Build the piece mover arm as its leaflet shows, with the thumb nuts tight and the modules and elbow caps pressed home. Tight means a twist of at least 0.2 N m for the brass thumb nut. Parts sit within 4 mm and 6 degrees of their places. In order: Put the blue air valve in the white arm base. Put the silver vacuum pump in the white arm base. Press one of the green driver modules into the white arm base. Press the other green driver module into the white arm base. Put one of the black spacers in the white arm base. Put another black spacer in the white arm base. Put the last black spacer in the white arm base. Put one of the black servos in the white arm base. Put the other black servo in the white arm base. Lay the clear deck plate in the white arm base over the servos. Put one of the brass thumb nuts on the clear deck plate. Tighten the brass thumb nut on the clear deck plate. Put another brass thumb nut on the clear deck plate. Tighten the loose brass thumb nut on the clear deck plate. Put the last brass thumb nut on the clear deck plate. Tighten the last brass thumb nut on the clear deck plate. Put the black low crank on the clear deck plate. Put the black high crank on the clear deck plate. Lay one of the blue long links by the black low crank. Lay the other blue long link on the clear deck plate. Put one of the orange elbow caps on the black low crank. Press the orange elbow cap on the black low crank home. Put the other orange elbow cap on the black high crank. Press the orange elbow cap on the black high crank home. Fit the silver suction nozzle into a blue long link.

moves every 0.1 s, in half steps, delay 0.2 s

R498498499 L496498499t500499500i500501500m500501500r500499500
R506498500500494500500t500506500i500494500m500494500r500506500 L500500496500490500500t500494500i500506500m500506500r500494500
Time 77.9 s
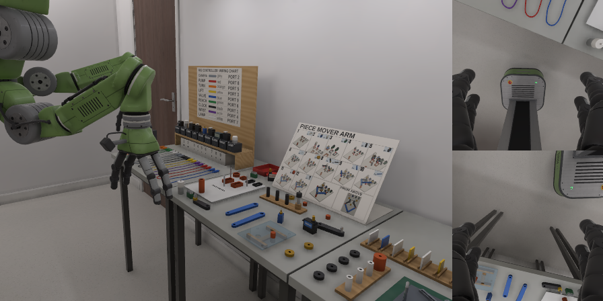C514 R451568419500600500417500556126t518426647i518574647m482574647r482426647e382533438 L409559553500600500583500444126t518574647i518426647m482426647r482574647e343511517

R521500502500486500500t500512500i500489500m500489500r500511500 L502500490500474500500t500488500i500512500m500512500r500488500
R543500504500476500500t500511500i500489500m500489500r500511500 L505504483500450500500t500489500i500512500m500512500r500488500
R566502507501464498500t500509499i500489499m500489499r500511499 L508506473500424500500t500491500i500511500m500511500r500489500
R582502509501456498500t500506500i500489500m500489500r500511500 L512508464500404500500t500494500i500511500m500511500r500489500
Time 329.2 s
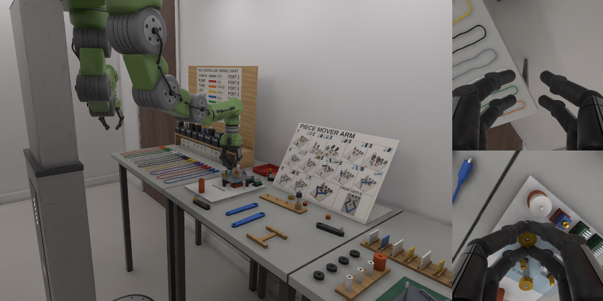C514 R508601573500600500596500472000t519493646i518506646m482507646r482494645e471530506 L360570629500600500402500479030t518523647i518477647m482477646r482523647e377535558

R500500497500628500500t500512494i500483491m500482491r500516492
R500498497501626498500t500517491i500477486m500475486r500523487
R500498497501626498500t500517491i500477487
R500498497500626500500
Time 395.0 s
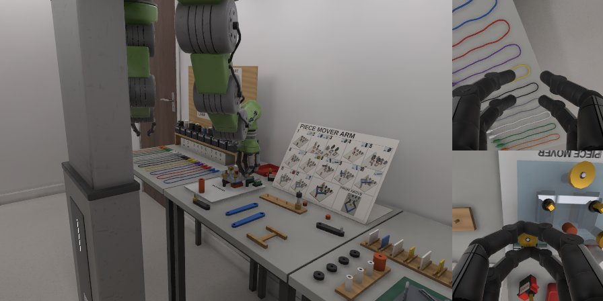C514 R525602551500600500444500583000t519493647i518501643m482505646r482498644e505538477 L408570595500600500402500479030t518523647i518477647m482477646r482523647e425535525

R500502497500620500500t500520490
R500502497500578500500m500476486
hold
R500502497500508500500
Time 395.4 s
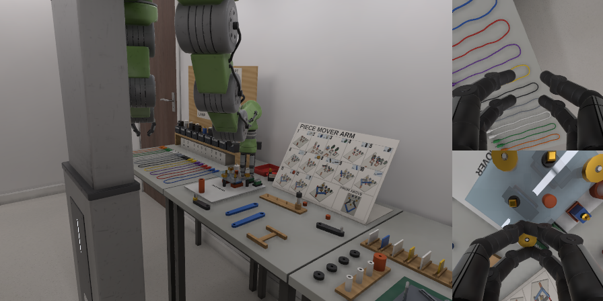C514 R525602551500600500524500597000t519493648i518501643m482505646r482499644e505539477 L408570595500600500402500479030t518523647i518477647m482477646r482523647e425535525

hold
hold
R500494497t499518490i500483491m500478487r500516491
R500488497500492500500t499521489i500481490m500476486r500518490
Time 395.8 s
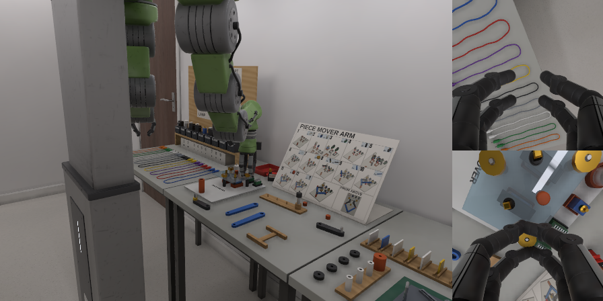C514 R525602551500600500530500595000t519493648i518501644m482505646r482499644e505539477 L408570595500600500402500479030t518523647i518477647m482477646r482523647e425535525

R500488497500450500500t499517491i500484492m500479488r500515492
R500492497500406500500t500513493i500489495m500484492r500509496
R501498496500382500500m500483491r500510496
R500498497500374500500t500517491i500485492m500478488r500514493
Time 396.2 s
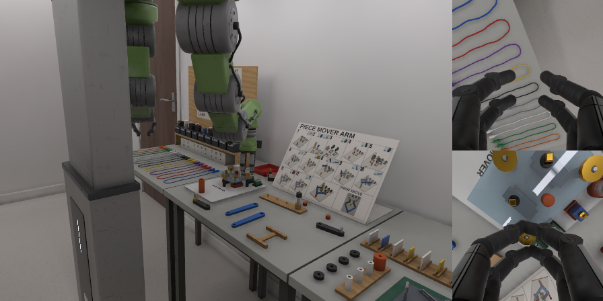C514 R525600552500600500508500600000t519493648i518501644m482507647r482498644e505539477 L408570596500600500402500479030t518523647i518477647m482477646r482523647e425535525

R500498497500372500500t500521489i500481490m500474485r500518490
R500498497500374500500
R500500497500374500500
R500498497500374500500t499518491i500485493m500478488r500514493
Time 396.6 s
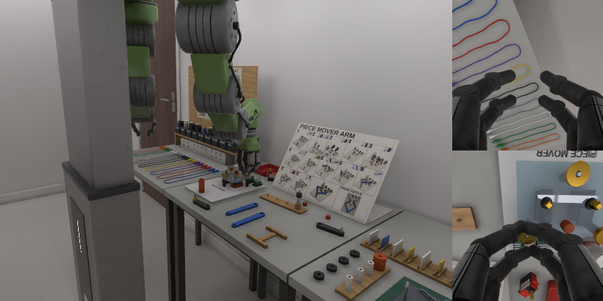C514 R525600551500600500428500569000t519492648i518501644m482507648r482498644e505538477 L408570595500600500402500479030t518523647i518477647m482477646r482523647e425535525

R500498497500374500500t499510495i500495498m500488494r500504498
R500498497501374498500t500506497i500501501m500495497r500498501
R500500497501374498500t500505497
R500498497500374500500i500501500r500499500
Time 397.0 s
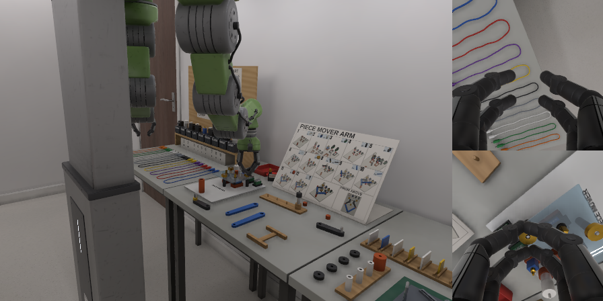C514 R525600551500600500401500487000t519492648i518501644m482507648r482497644e505537477 L408570595500600500402500479030t518523647i518477647m482477646r482523647e425535525

R500496497500374500500
R500498497500372500500t500505497m500496498
R500500497500372500500
R500498497500374500500i500500501
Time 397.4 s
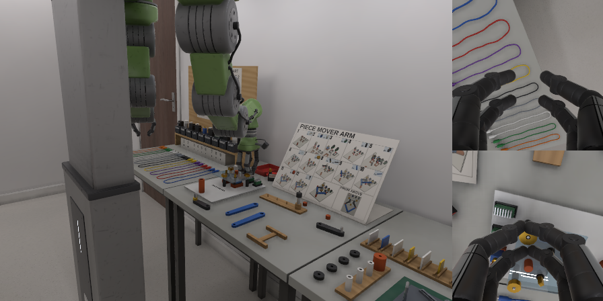C514 R525600551500600500449500414000t519492648i518503644m482506646r482493645e505536476 L408570595500600500402500479030t518523647i518477647m482477646r482523647e425535525

R498498496500376500500i500501500
R498498499501374498500
R500500497501374498500t500504497
R500500497500374500500t500504498
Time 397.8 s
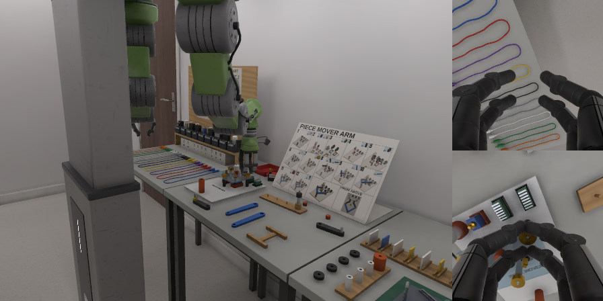C514 R525600551500600500535500406000t519492647i518504644m482506646r482493645e505534477 L408570595500600500402500479030t518523647i518477647m482477646r482523647e425535525

R500496497500374500500t500503498i500500501
R500498497500382500500
R500506497500424500500r500503499
R500512497500478500500
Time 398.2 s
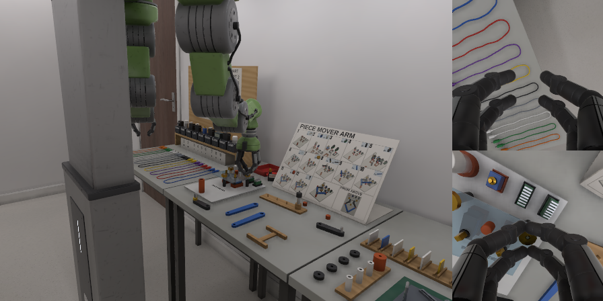C514 R525600551500600500595500469000t519492647i518505644m482506646r482493645e505533477 L408570595500600500402500479030t518523647i518477647m482477646r482523647e425535525

R500510497500544500500
R500504497500596500500
R500502497502622501500t500511495i500491496m500487494r500511495
R501500498503626500500t500517492i500482491m500479489r500520490
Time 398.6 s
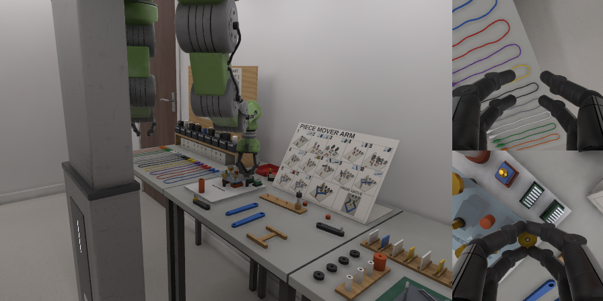C514 R525602551500600500595500470000t519492647i518504644m482507646r482493645e505532477 L408570595500600500402500479030t518523647i518477647m482477646r482523647e425535525

R500500497500626500500t500519490i500479488m500476486r500522488
R500498497500626500500t500518491i500479489
R501498498500628500500t500519491
R501498498500626500500m500476487
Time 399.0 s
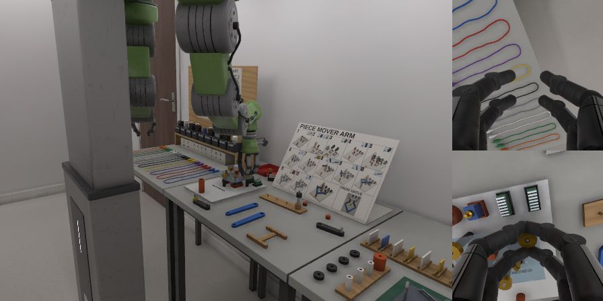C514 R525602551500600500536500407000t519494646i518503644m482506646r482496644e505535476 L408570595500600500402500479030t518523647i518477647m482477646r482523647e425535525

R500498497500628500500i500479489
R500498497500626500500r500521489
R500500497500626500500t499519490
R501500498500626500500i500478488
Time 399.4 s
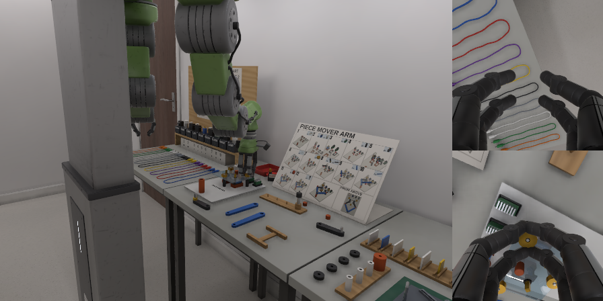C514 R525602551500600500449500414000t519494647i518504644m482506646r482495644e505536477 L408570595500600500402500479030t518523647i518477647m482477646r482523647e425535525

R500498497501626498500m500475486
R500498497501626498500i500479489
R500500497502628501500
R500498497502626501500
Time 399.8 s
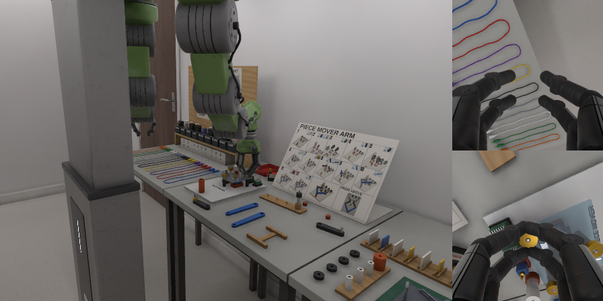C514 R525602551501600500401501485000t518495647i518502644m482506646r482496645e505537476 L408570595500600500402500479030t518523647i518477647m482477646r482523647e425535525

R500498497500626500500
R500498500500626500500
R501498498502626501500t500520490
R501498498502626501500t500518490
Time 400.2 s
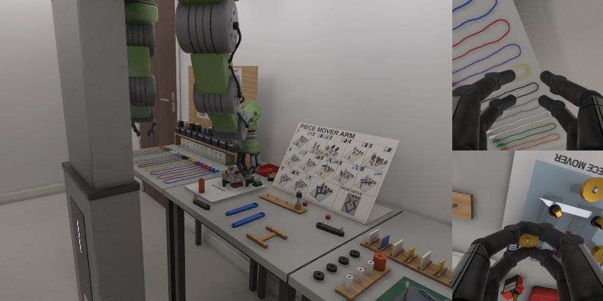C514 R525602551501600500427500568000t518494647i518502644m482506646r482496645e505539476 L408570595500600500402500479030t518523647i518477647m482477646r482523647e425535525

R501498498500628500500t500520490
R501498498500620500500t500519489
R500500497501576498500t500520489
R500500497501530498500
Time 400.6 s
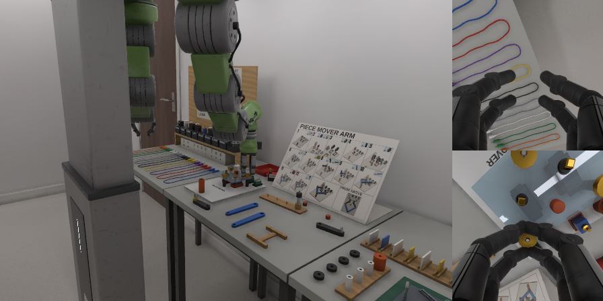C514 R525602551500600500508500600000t519494648i518502644m482506646r482495645e505539477 L408570595500600500402500479030t518523647i518477647m482477646r482523647e425535525

hold
Rt500518491i500483492m500479489r500518491
R500498497t500516492i500487494m500482491r500515493
R500490497
R500486497500492500500t499514493m500483491r500515493
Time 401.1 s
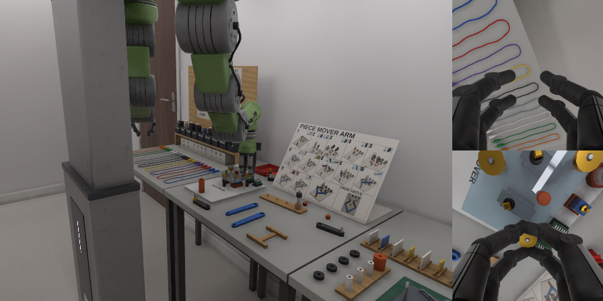C514 R525602551501600500530500595000t519494648i518501644m482506646r482495645e505539476 L408570595500600500402500479030t518523647i518477647m482477646r482523647e425535525

R500486497500450500500t499515493m500482491
R500492497500404500500t499511495i500491496m500487494r500511496
R500498497500380500500t500512494i500489495m500485493r500512495
R500498497500374500500t500513493r500513494
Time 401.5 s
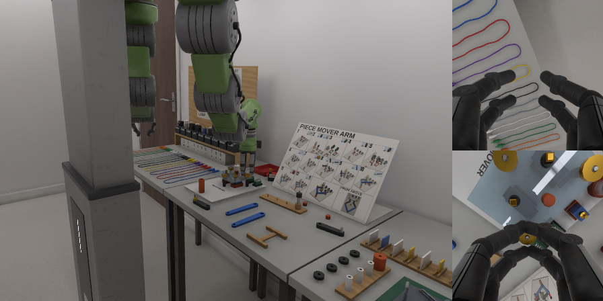C514 R525600551501600500508500600000t519494648i518502645m482506646r482495645e505539476 L408570596500600500402500479030t518523647i518477647m482477646r482523647e425535525

R500500497500374500500t500514493i500486494m500483492r500514493
R500498497500374500500t500517491i500484492m500480490r500517491
R500498497498374499500t500518490i500482490m500479488r500519490
R500498497498374499500t500515492i500486493m500483491r500514492
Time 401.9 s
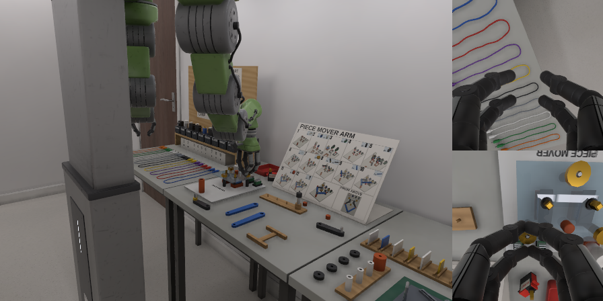C514 R525600551500600501427500569000t519493648i518502645m482506647r482495646e505539476 L408570595500600500402500479030t518523647i518477647m482477646r482523647e425535525

R500500497500374500500t500509495i500494497m500491495r500507496
R500498497500374500500t500505497i500499500m500496498r500501499
R500498497500374500500i500500499
R500498497500374500500t500505497i500499500m500496498
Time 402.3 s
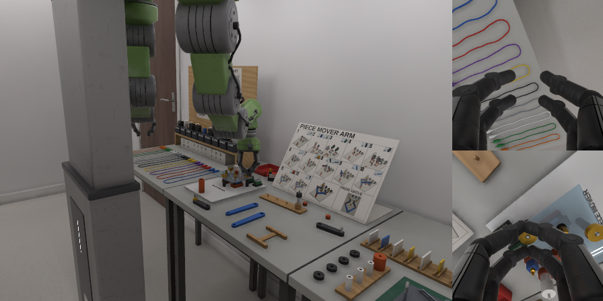C514 R525600551500600500401500487000t519492648i518503645m482506647r482494645e505537476 L408570595500600500402500479030t518523647i518477647m482477646r482523647e425535525

R500498497500374500500i500499500
R500498497500374500500i500499500
R500498497501372498500
R500498497501374498500t500504498m500496498
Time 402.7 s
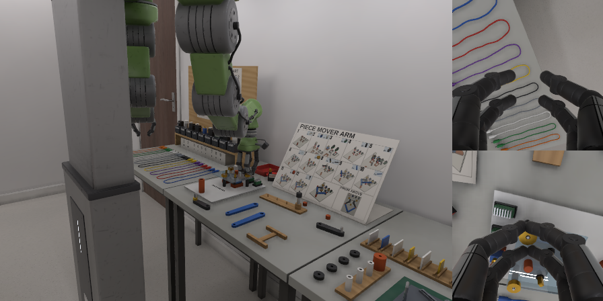C514 R525600551500600500449500414000t519492647i518504645m482506646r482493646e505536476 L408570595500600500402500479030t518523647i518477647m482477646r482523647e425535525

R500500497500374500500
R498498499500374500500
R500498497500374500500
R500498497500374500500i500499500
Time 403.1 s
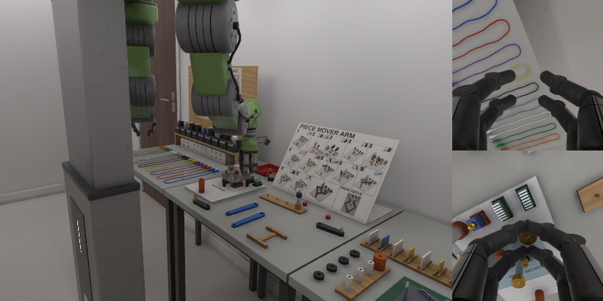C514 R525600551500600500535500406000t519492647i518504645m482506646r482493646e505535476 L408570595500600500402500479030t518523647i518477647m482477646r482523647e425535525

R500498497500374500500
R500500497500382500500
R500506497500424500500
R500512497500478500500t500504498
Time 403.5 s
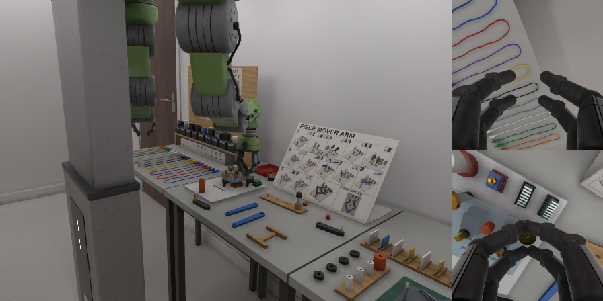C514 R525600551500600500595500469000t519492647i518504645m482506646r482493646e505533477 L408570595500600500402500479030t518523647i518477647m482477646r482523647e425535525

R500510497500544500500i500500499
R500504497503596500500t500507496i500496498m500492496r500507497
R500502497501622498500t500514493i500487493m500483491r500515492
R500502497500628500500t499519490i500480489m500476486r500522488
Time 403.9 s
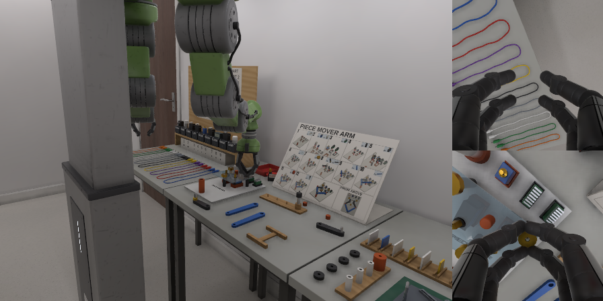C514 R525602551500600500596500471000t519492647i518504644m482507646r482494645e505532477 L408570595500600500402500479030t518523647i518477647m482477646r482523647e425535525

R501500498500628500500i500479489
R501498498502628501500i500482491m500478488
R498498499503626500500t500517491
R501498498501626498500i500481490
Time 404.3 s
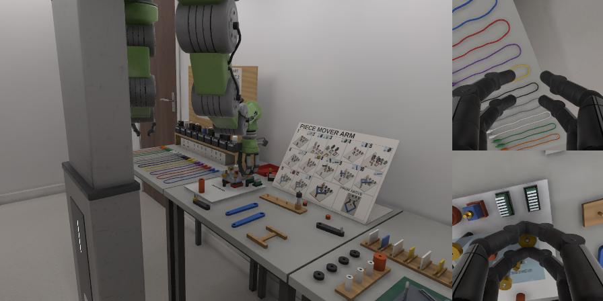C514 R525602551500600500536500407000t519495646i518502643m482504645r482497644e505534477 L408570595500600500402500479030t518523647i518477647m482477646r482523647e425535525

R501500498500626500500i500481490
R501500498500626500500t500518491m500477487
R500500497500626500500i500480490m500476487r500519490
R500500497500626500500
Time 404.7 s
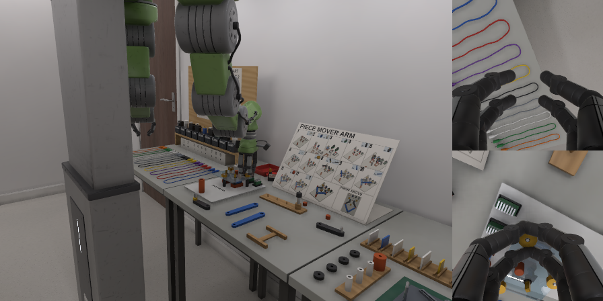C514 R525602551500600500450500414000t519495646i518501643m482505646r482497644e505536476 L408570595500600500402500479030t518523647i518477647m482477646r482523647e425535525

R501500498502628501500
R501500498502626501500
R500500497500626500500m500475485
R500500497500626500500
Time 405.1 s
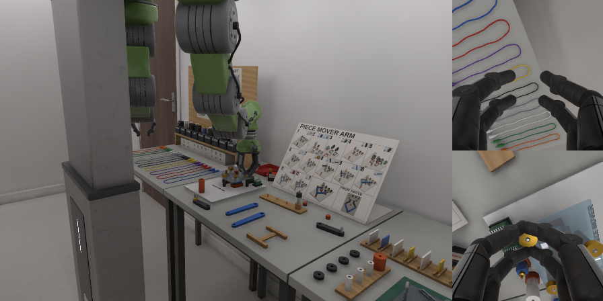C514 R525602551500600500401500486000t519494647i518501644m482506647r482497644e505537476 L408570595500600500402500479030t518523647i518477647m482477646r482523647e425535525

R500500497500628500500t499519490
R501500498502628501500
R501500498502626501500
R501500498500626500500t500521489
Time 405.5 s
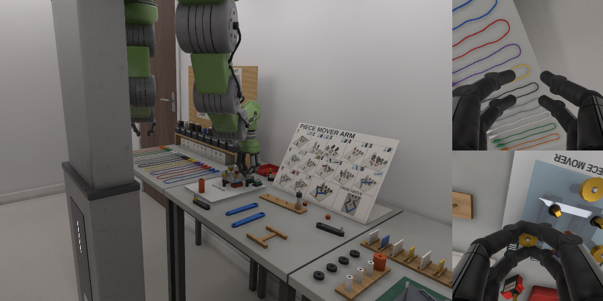C514 R525602551500600500427500568000t519493648i518501644m482506647r482497644e505538476 L408570595500600500402500479030t518523647i518477647m482477646r482523647e425535525

R501500498500626500500t500519489
R501500498500618500500
R500500497500576500500t500521489
R500500497501532498500
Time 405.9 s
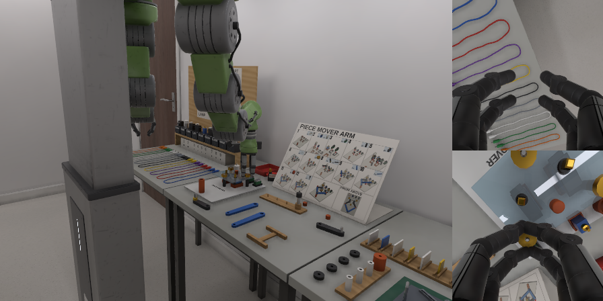C514 R525602551500600500508500600000t519493648i518500644m482506647r482497644e505539477 L408570595500600500402500479030t518523647i518477647m482477646r482523647e425535525

hold
hold
R500492497
R500486497500490500500
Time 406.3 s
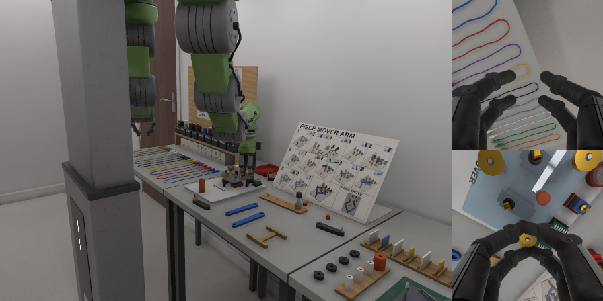C514 R525602551501600500531500595000t519494648i518500644m482506647r482497644e505539476 L408570595500600500402500479030t518523647i518477647m482477646r482523647e425535525

R500488497500450500500t499515492i500487494m500481490r500514494
R500494497500404500500t499514493i500489495m500484492r500511495
R500498497500380500500t499516492i500487494m500482491r500513494
R500496497500374500500t500518490i500485492m500479488r500516491
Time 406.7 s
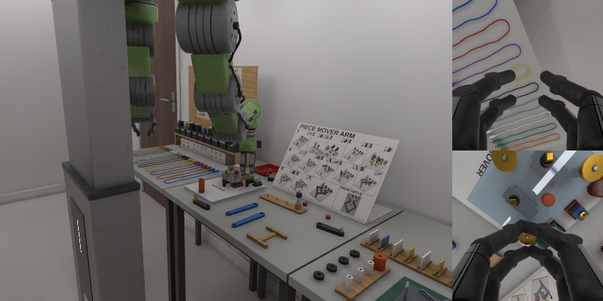C514 R525600551501600500509500600000t519492649i518501644m482506647r482496645e505539476 L408570596500600500402500479030t518523647i518477647m482477646r482523647e425535525

R500498497499374502500t500519490i500484492m500478488r500517491
R500498497500372500500
R500498497500374500500t500521489i500482490m500476486r500519489
R500498497498374499500t500517491i500486493m500480489r500515492
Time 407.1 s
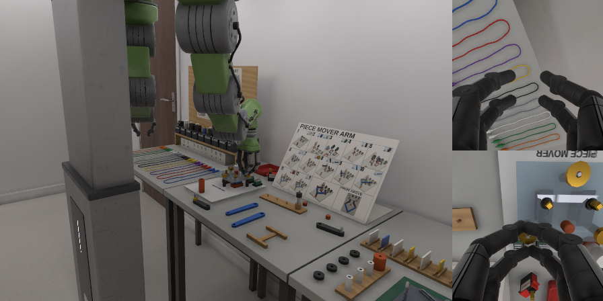C514 R525600551500600500428500569000t519492648i518501644m482506647r482496645e505539476 L408570595500600500402500479030t518523647i518477647m482477646r482523647e425535525

R500498497498374499500t499510495i500495498m500490495r500506498
R500500497500374500500t499506497i500501501m500496498r500499500
R500500497500374500500t499506496i500501500m500496497
R500498497501374498500t500505497i500501500
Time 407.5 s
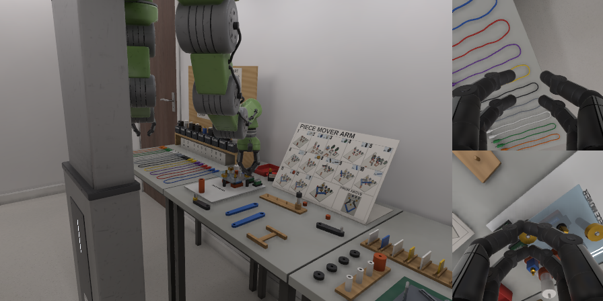C514 R525600551500600500401500486000t519492648i518501644m482507647r482496645e505537477 L408570595500600500402500479030t518523647i518477647m482477646r482523647e425535525

R500498497500374500500t500505497
R500498497500374500500
R500498497500374500500
R500498497500374500500
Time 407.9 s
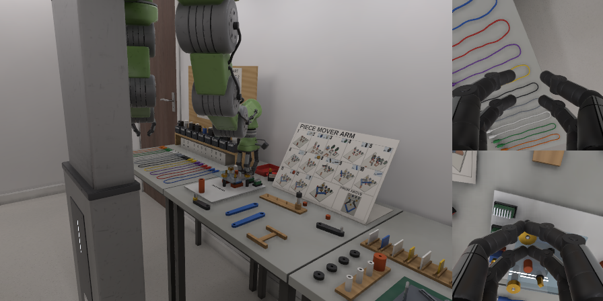C514 R525600551500600500449500414000t519492648i518503644m482506646r482493646e505536476 L408570595500600500402500479030t518523647i518477647m482477646r482523647e425535525

R500498497500372500500t500504498
R500498497500374500500i500500501
R500500497500374500500i500501501
R500498497500374500500i500501500r500503499
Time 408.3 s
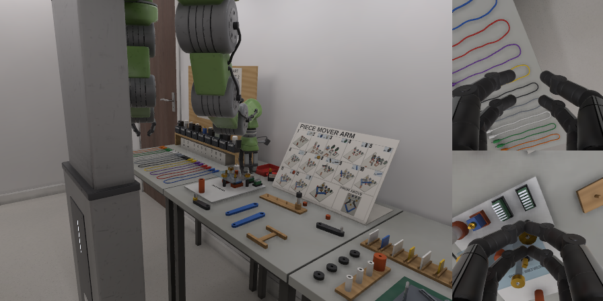C514 R525600551500600500535500406000t519492648i518503644m482506646r482493646e505534477 L408570595500600500402500479030t518523647i518477647m482477646r482523647e425535525

R500498497500374500500
R500500497500382500500
R500506497500424500500t500503498
R500510497502478501500
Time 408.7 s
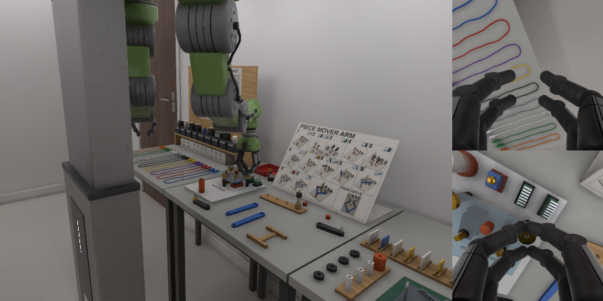C514 R525600551500600500595499469000t519492647i518505644m482506646r482493646e505532477 L408570595500600500402500479030t518523647i518477647m482477646r482523647e425535525

R500510497502544501500t500503498
R501504498500596500500t500507497i500495499m500492497r500507497
R500500497500622500500t500514494i500486494m500483492r500516492
R498498499501626498500t500519491i500479489m500476487r500523488
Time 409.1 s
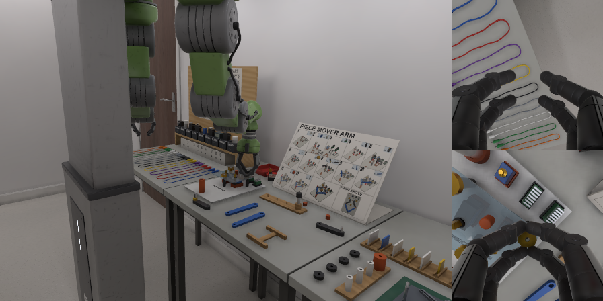C514 R525602551500600500595500470000t519492647i518505644m482506646r482493646e505533477 L408570595500600500402500479030t518523647i518477647m482477646r482523647e425535525

R498498499501626498500i500479489
R498498499500626500500t500518490
R501498498502626501500t500518490i500479489
R501498498502626501500t500520490
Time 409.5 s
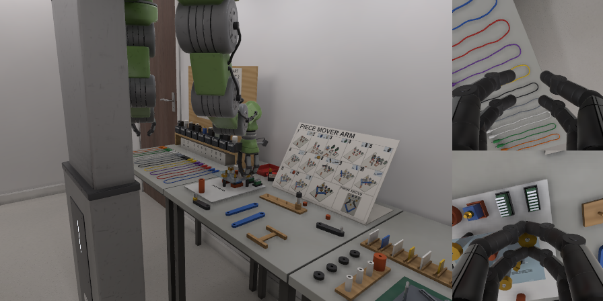C514 R525602551500600500536500407000t519494647i518503644m482506646r482495645e505535477 L408570595500600500402500479030t518523647i518477647m482477646r482523647e425535525

R500498497500626500500m500476487
R501498498500626500500
R501500498500626500500i500478489
R501498498500626500500r500522488
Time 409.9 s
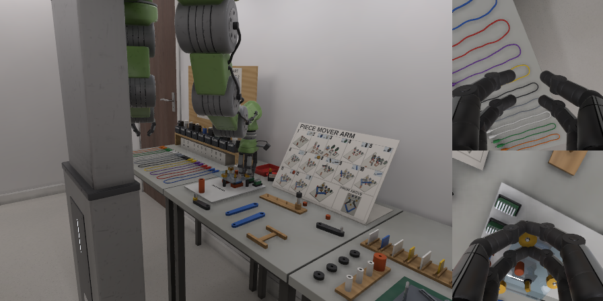C514 R525602551500600500450500414000t519494647i518504644m482506646r482495645e505536476 L408570595500600500402500479030t518523647i518477647m482477646r482523647e425535525

R500498497500628500500
R500500497500628500500
R500500497500626500500
R500498497500626500500i500478488
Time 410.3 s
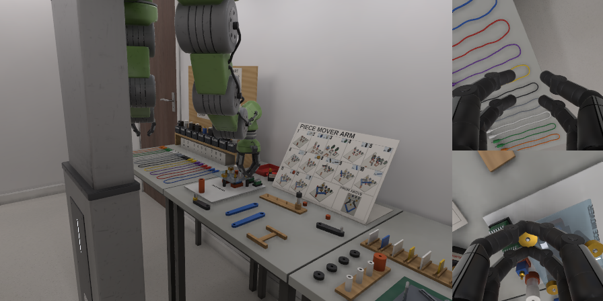C514 R525602551500600500401500486000t519494647i518503645m482506646r482496645e505537476 L408570595500600500402500479030t518523647i518477647m482477646r482523647e425535525

R500498497500626500500
R500500497500626500500
R500500497502628501500
R500498497503628500500
